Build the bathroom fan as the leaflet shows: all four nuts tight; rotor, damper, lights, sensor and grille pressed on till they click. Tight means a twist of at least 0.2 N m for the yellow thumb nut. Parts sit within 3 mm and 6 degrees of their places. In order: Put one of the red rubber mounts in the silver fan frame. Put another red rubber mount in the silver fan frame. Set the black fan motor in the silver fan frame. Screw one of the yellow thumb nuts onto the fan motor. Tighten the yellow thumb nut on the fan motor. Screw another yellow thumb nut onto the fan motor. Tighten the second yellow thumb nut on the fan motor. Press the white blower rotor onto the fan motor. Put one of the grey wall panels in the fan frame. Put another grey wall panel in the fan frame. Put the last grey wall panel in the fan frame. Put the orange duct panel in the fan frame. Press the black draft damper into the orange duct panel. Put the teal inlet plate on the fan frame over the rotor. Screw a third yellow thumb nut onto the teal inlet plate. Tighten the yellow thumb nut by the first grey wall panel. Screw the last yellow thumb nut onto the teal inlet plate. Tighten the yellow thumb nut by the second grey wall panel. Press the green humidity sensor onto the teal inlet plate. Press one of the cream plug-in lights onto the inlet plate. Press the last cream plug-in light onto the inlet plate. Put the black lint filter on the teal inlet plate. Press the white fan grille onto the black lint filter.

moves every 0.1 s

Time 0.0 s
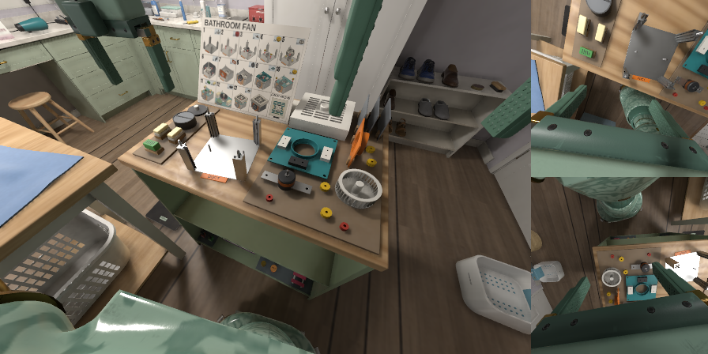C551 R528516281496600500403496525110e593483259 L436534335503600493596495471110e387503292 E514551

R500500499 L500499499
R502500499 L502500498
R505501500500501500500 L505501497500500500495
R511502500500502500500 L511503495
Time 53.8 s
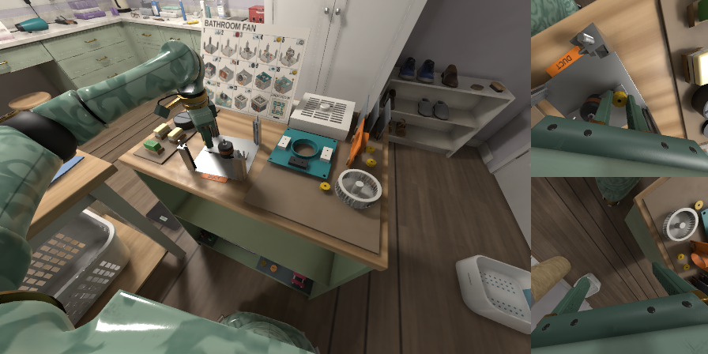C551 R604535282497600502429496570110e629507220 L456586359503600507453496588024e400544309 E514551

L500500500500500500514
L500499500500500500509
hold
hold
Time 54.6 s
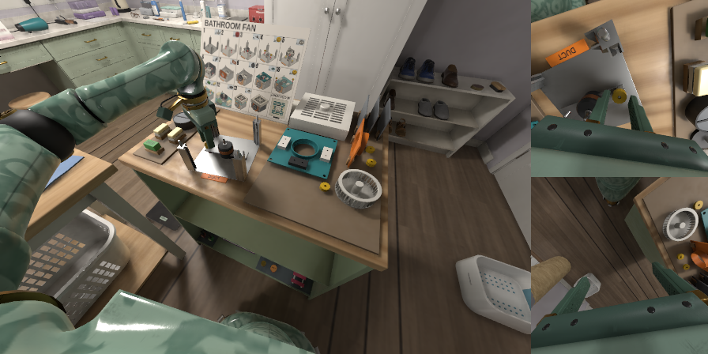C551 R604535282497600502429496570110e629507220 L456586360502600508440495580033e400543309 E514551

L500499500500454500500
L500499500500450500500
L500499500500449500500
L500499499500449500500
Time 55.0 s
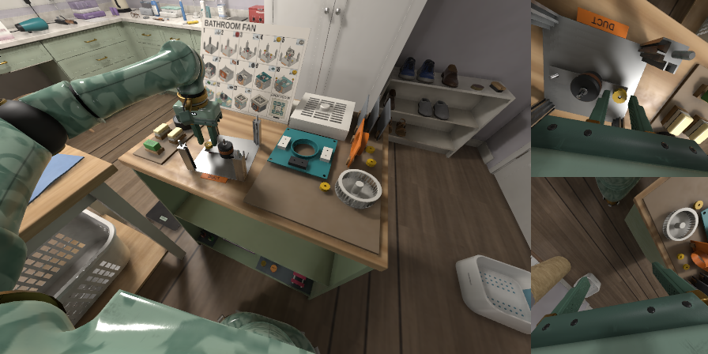C551 R604535282497600502429496570110e629507220 L454586361497600507403495522033e399539309 E514551

L500499499500449500500
L499499499500449500500
L499500500500449500500
L500500500500449500500
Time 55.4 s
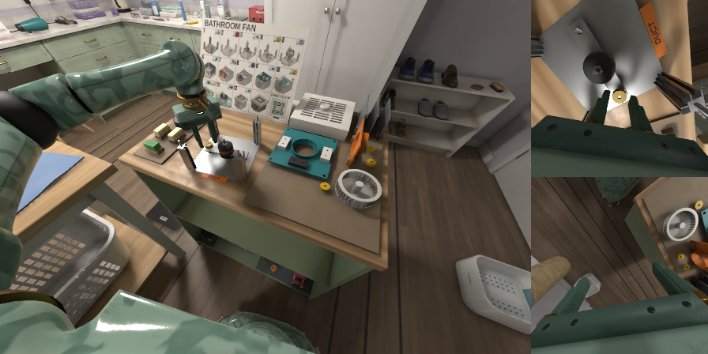C551 R604535282497600502429496570110e629507220 L450586361493600503413495451033e399535309 E514551

L500499500500448500500e499487500
L500499499500449500500
L500498499500449500500
L500499499500449500500
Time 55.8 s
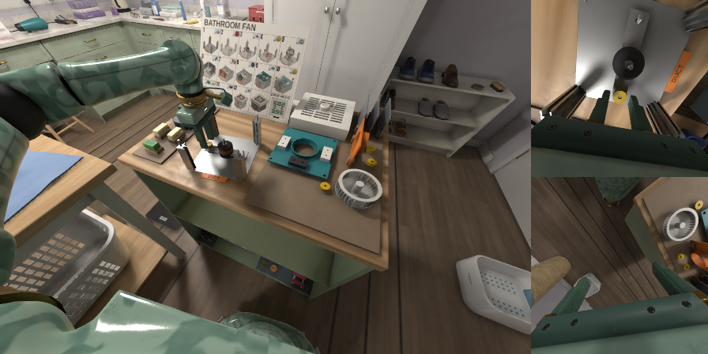C551 R604535282497600502429496570110e629507220 L448585358493600497480495402033e398530309 E514551

L500499499500449500500
L500499500500449500500
L500500500500449500500
L500500499500449500500
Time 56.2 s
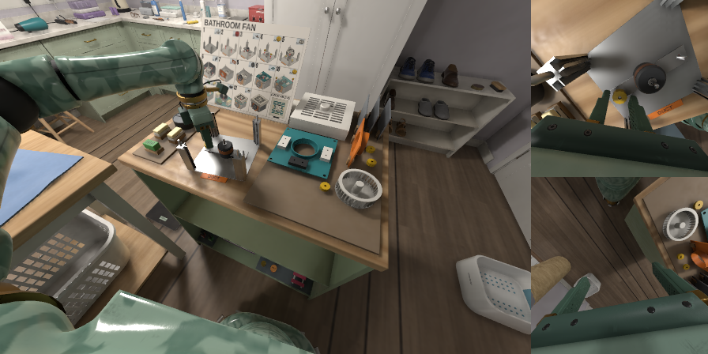C551 R604535282497600502429496570110e629507220 L449585355497600493552495414033e399527309 E514551

L500499499500449500500
L499499499500449500500
L500500500500449500500e502488499
L500500500500450500500
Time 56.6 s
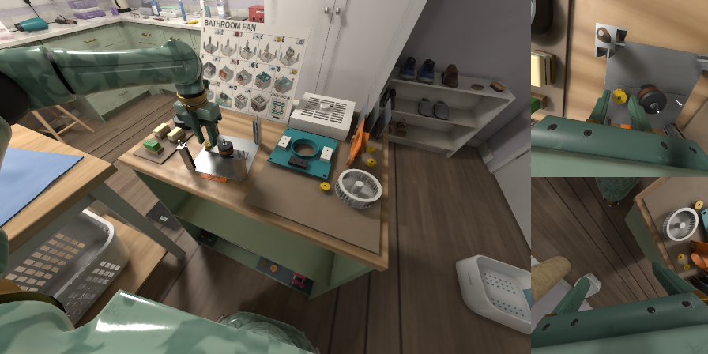C551 R604535282497600502429496570110e629508220 L452586353502600493596496472033e399523309 E514551

L500499499500449500500
L500500499500449500500
L500499500500449500500
L499499500500449500500
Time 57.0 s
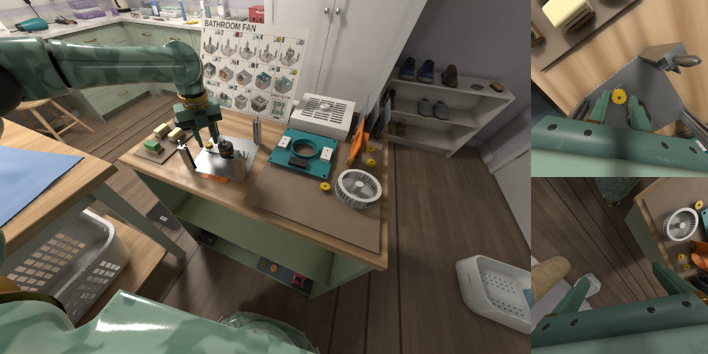C551 R604535282497600502429496570110e629507220 L455586353507600496589496545033e401519309 E514551

L499499500501451500500
L500499499501459500500
L500499499500470500500
L500499500500484500500e503493500
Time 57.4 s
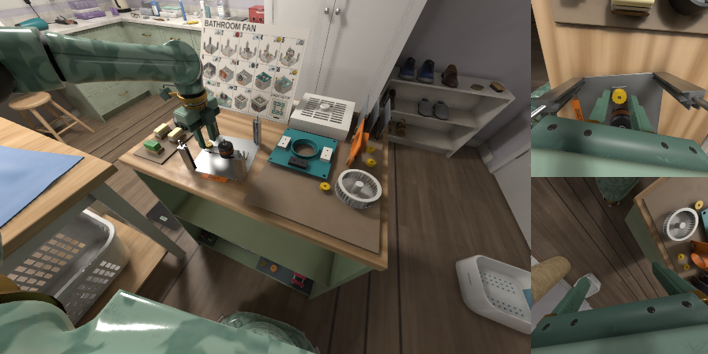C551 R604535282497600502429496570110e629507220 L456586355507600501554496584033e401516308 E514551

hold
hold
hold
L500502499500502499503
L500505499500503500500
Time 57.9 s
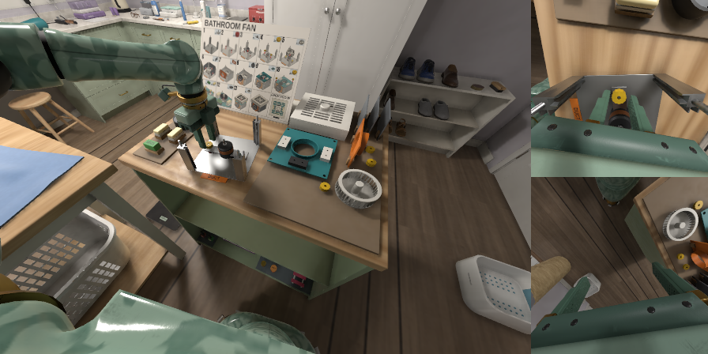C551 R604535282497600502429496570110e629507220 L456586355508600501553495585036e402515308 E514551

L500506499500503500495
L501505500500503500500
L500503500
L500501499500501500500
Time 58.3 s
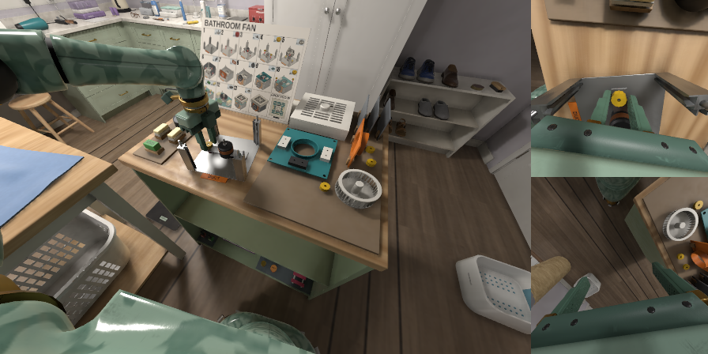C551 R604535282497600502429496570110e629507220 L457588355508600500556496582031e402516309 E514551

hold
hold
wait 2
L500499500500500500497
hold
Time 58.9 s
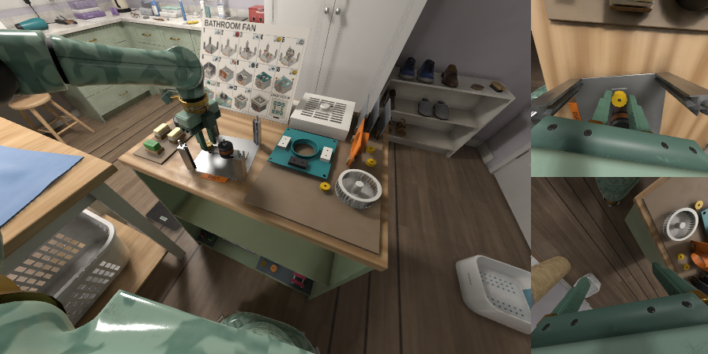C551 R604535282497600502429496570110e629507220 L456588355508600500557496582028e402516309 E514551

L500499500500500500497
hold
L500500500500500500497
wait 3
L500500500500510500500
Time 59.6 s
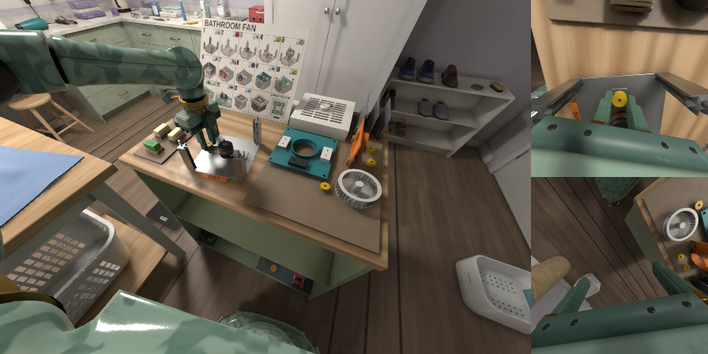C551 R604535282497600502429496570110e629507220 L456588355507600500558496581025e402516309 E514551

L500500500500521500500
L500500500500533500500
L500499501500542500500
L500499501500547500500
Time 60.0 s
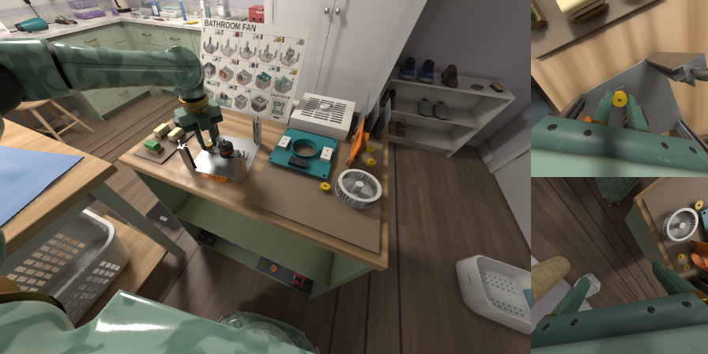C551 R604535282497600502429496570110e629507220 L455588353506600496590496543025e401519309 E514551

L500499501500548499500
L500500501501548499500
L500500500501548500500
L500500500500549500500
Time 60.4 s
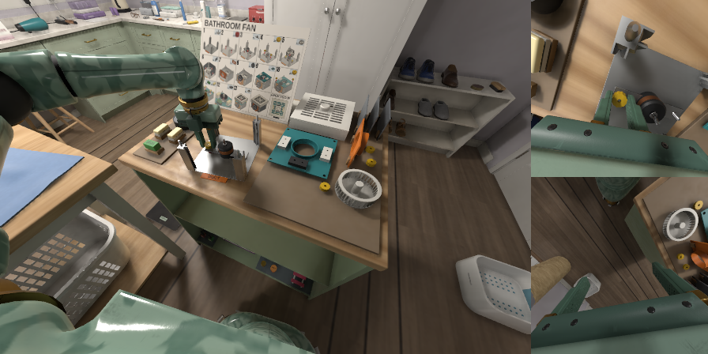C551 R604535282497600502429496570110e629507220 L452588353503600493596495474024e400523309 E514551

L500500500500548500500
L500500500500547500500e499506500
L500500500500548500500
L499500500500548500500
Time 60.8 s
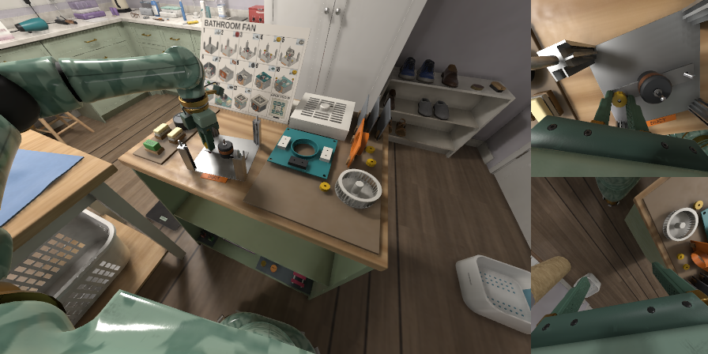C551 R604535282497600502429496570110e629507220 L449588354498600492557495418024e399527309 E514551

L499500500500548500500
L499499500501547500500
L500499500501547500500
L500499500500548500500
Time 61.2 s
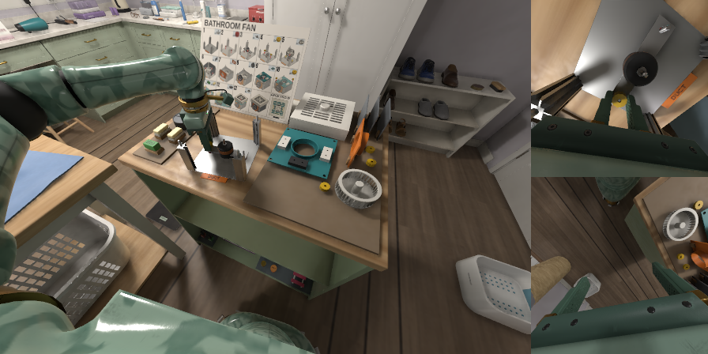C551 R604535282497600502429496570110e629507220 L448588357493600496491495400024e399531309 E514551

L499499500500548500500
L499499500500548500500
L499499500501547500500e499505500
L499499500501547500500
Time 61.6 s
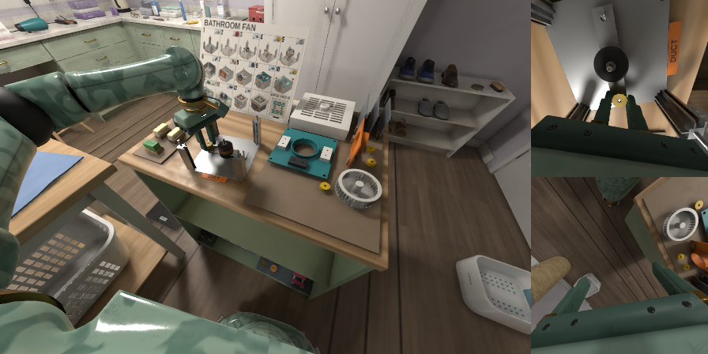C551 R604535282497600502429496570110e629507220 L449588360493600501429495430024e398534309 E514551

L499499500500547500500
L499499500500548500500
L500499500500548500500
L500499500501547500500
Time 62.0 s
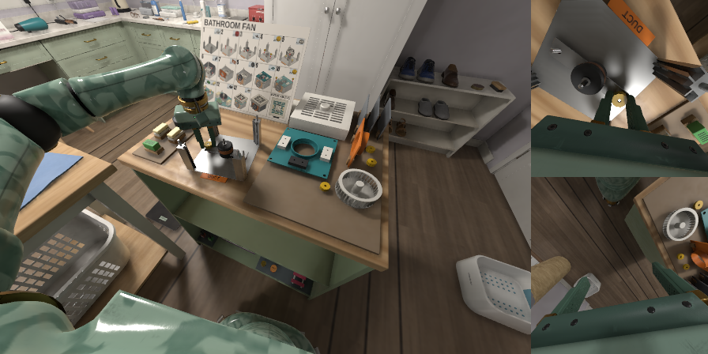C551 R604535282497600502429496570110e629507220 L452588361495600505400495492024e399537309 E514551

L500499500501547500500
L499499500500547500500
L500499500500548500500
L500499501500548500500
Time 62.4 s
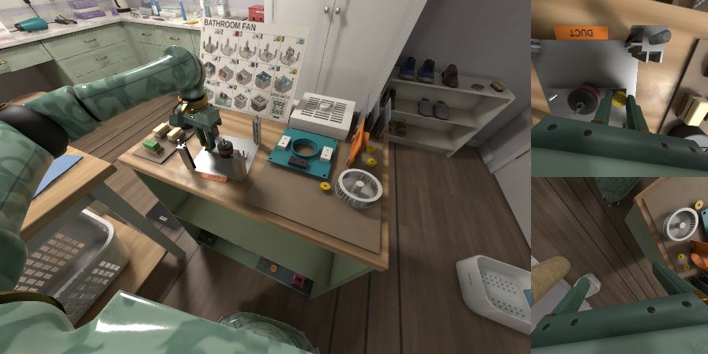C551 R604535282497600502429496570110e629507220 L455588360499600507418495558024e399541309 E514551

L500500501500546500500
L500500501500538500500
L500500501501527499500
L500500501501515499500
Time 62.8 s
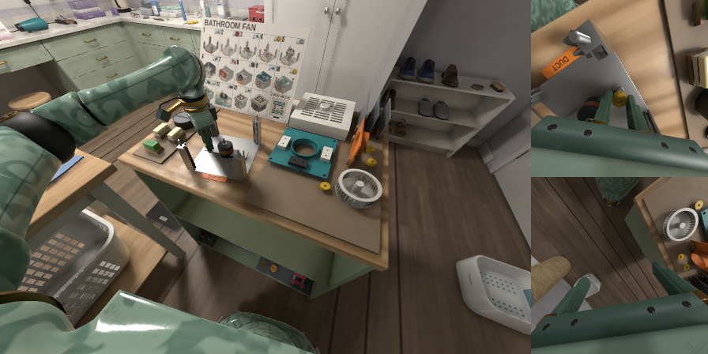C551 R604535282497600502429496570110e629507220 L456588359504600507455495589024e400544309 E514551

hold
hold
L500500501500500500508
hold
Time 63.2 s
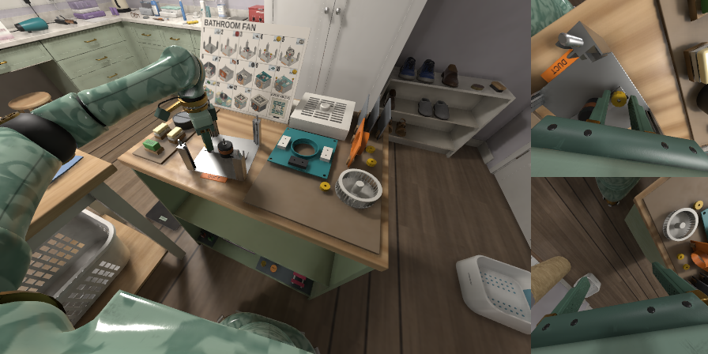C551 R604535282497600502429496570110e629507220 L456588359504600507458496591032e400544308 E514551

L500500500
hold
L500499499500497500500
L500499499500489500500
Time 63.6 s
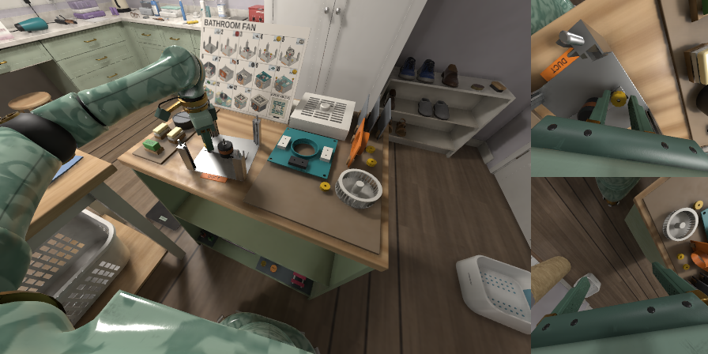C551 R604535282497600502429496570110e629507220 L456588359504600507455496589032e400544309 E514551

L500500499500479500500
L500500499500465500500e498490500
L500499499500454500500
L500499500500450500500
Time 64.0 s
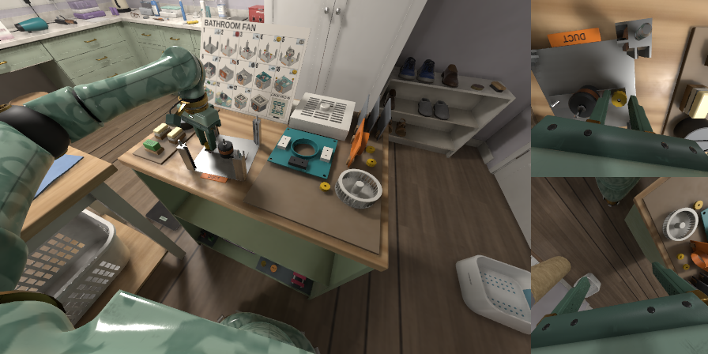C551 R604535282497600502429496570110e629507220 L455588361499600508415496553032e399541309 E514551

L500500500500450500500
L500499500500449500500
L500499499500449500500
L500499499500448500500
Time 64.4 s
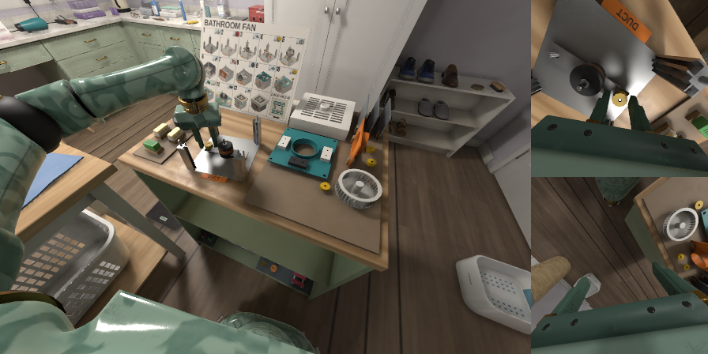C551 R604535282497600502429496570110e629507220 L452588361495600506401496490032e399538309 E514551

L500499500500449500500
L500499500500449500500
L500499499500449500500
L500499499500449500500
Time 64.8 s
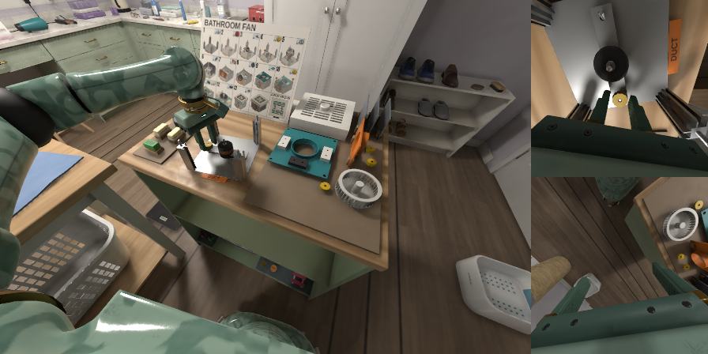C551 R604535282497600502429496570110e629507220 L449588360492600501434495425032e398534309 E514551

L500499499500450500500
L500499499500449500500e501488500
L500499499500449500500
L500499500500449500500
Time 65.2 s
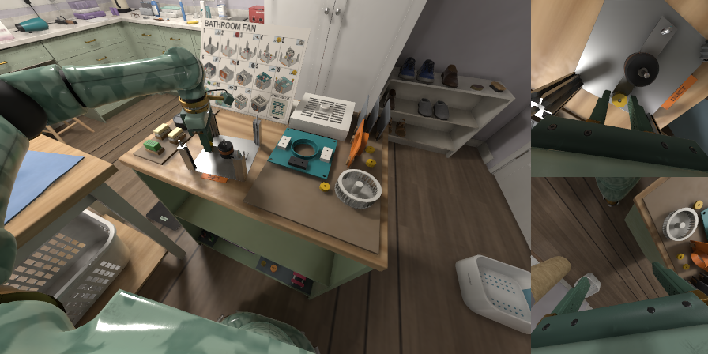C551 R604535282497600502429496570110e629507220 L448588357494600496503496400032e399530309 E514551

L499500499500449500500
L499499500500449500500
L500498500500449500500
L500499499500449500500
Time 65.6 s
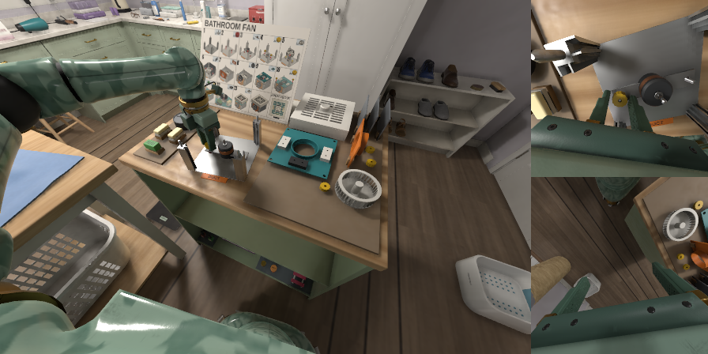C551 R604535282497600502429496570110e629507220 L450588354499600493576496436032e399527309 E514551

L500499499500449499500
L500500499500450499500e502488500
L500500499500449500500
L501499500500449500500
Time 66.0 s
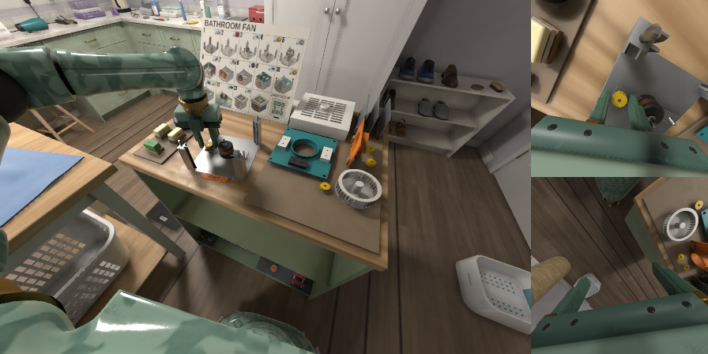C551 R604535282497600502429496570110e629507220 L453588353505600494600496504032e400522309 E514551

L500499500500449500500
L499499500500449500500
L499499499500451500500
L500499499500459500500
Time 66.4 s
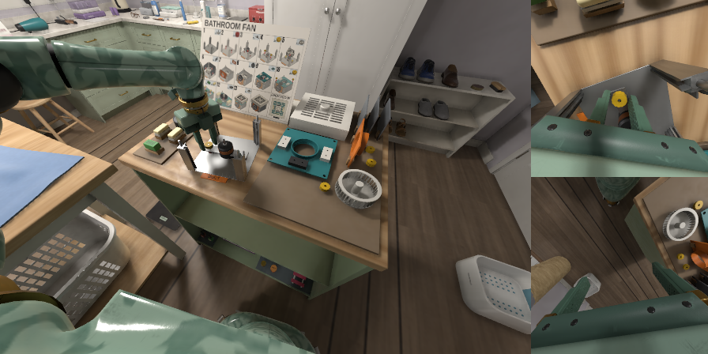C551 R604535282497600502429496570110e629507220 L456588354507600499572496569032e401518309 E514551

L500499500500470500500
L500500500500484500500
hold
hold
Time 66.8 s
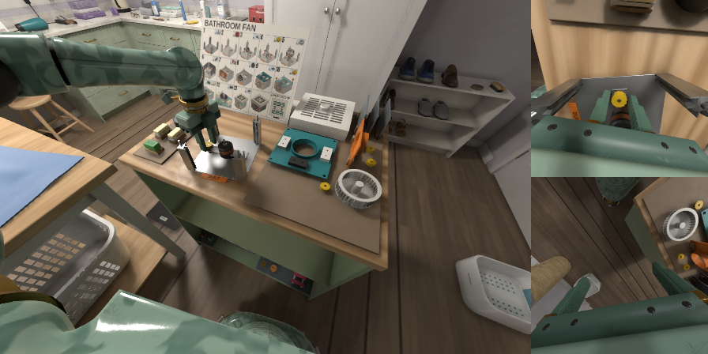C551 R604535282497600502429496570110e629507220 L456588355507600500556496582032e402517309 E514551

hold
L500499500500501500497
hold
L500499499
L500499499500500500497
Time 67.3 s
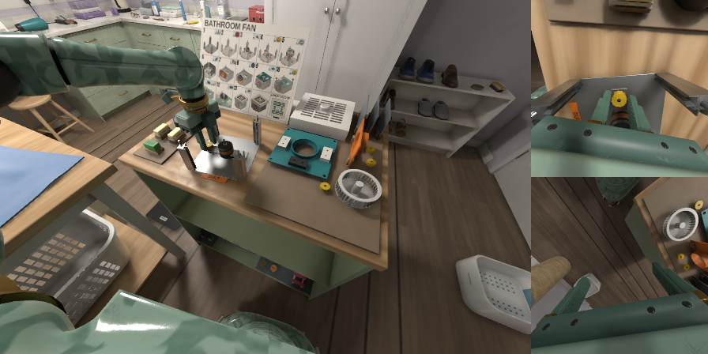C551 R604535282497600502429496570110e629507220 L456588355507600500557496582029e402517309 E514551

hold
L500500500501500500497
hold
hold
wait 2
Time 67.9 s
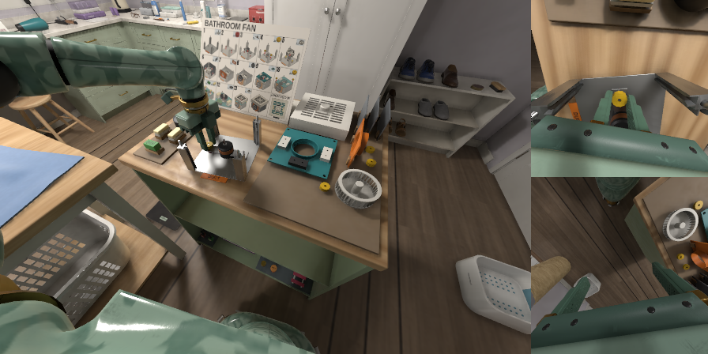C551 R604535282497600502429496570110e629507220 L456588355507600501557495582025e402517309 E514551

L500500500500510499500
L500500500500522500500
L500500500500535500500
L500500500500544500500
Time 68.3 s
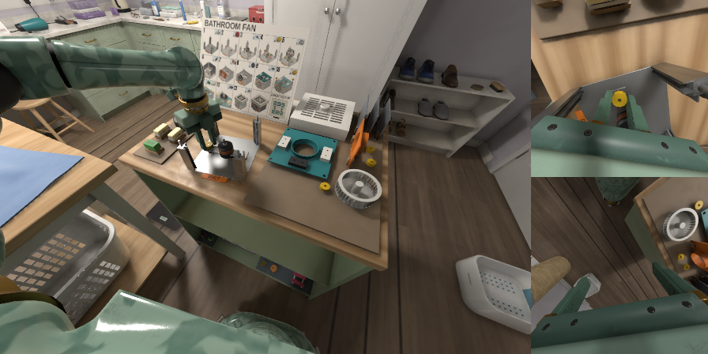C551 R604535282497600502429496570110e629507220 L456588354507600499573496568025e401519309 E514551

L500500500500549500500e497507500
L500500500500550500500
L500499499500550500500
L500499499500550500500
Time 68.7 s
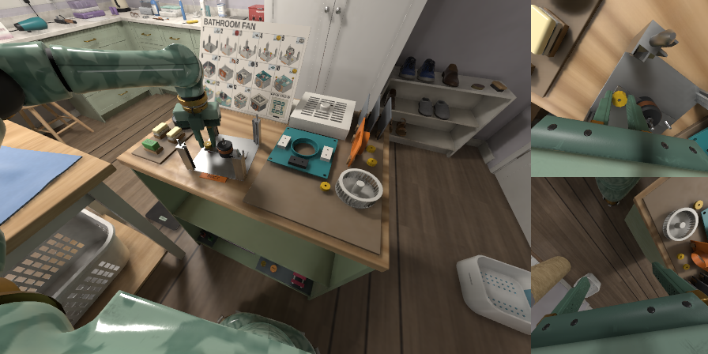C551 R603534281497600502429496570110e629507220 L453587352505600494600496504025e399521308 E514551

L500500499500550500500
L500500500500550500500
L500500500500550500500
L500500500500550500500
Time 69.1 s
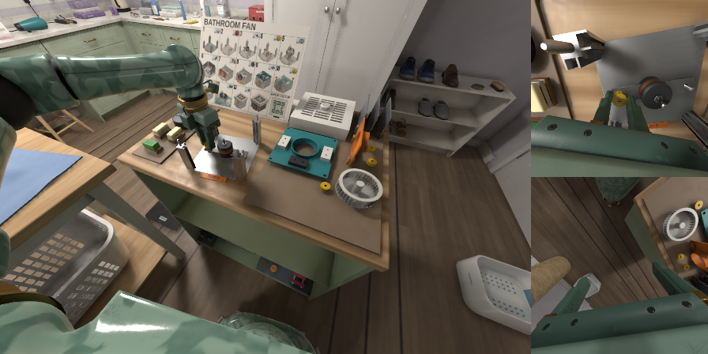C551 R603534281497600502429496570110e629507220 L450587353499600492571496430025e399526309 E514551

L500500499500550500500e499506499
L500500499500550500500
L500499499500550500500
L500499499500550500500
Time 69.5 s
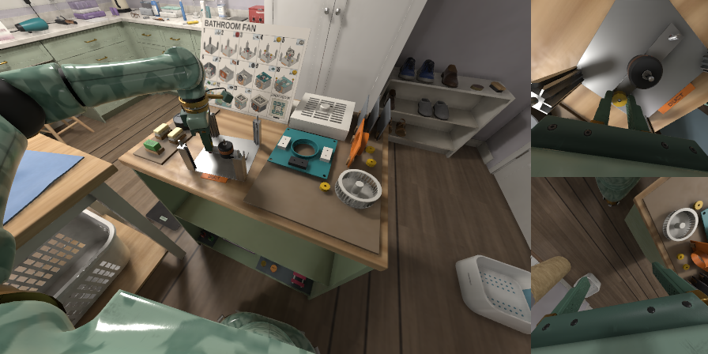C551 R604535282497600502429496570110e629507220 L448588357494600495505495400025e399530309 E514551

L500499500500550500500
L500499500500550500500
L500499500500550500500
L500499500500550500500
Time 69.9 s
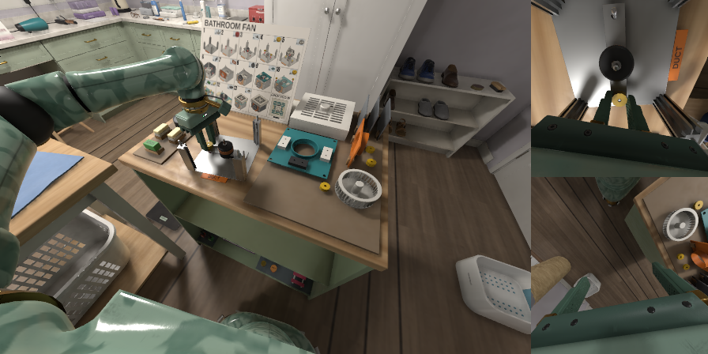C551 R604535282497600502429496570110e629507220 L449588360492600500437495422025e399534309 E514551

L500499500500550500500
L500499500500550500500
L500500500500550499500
L500500500500550499500e499506500
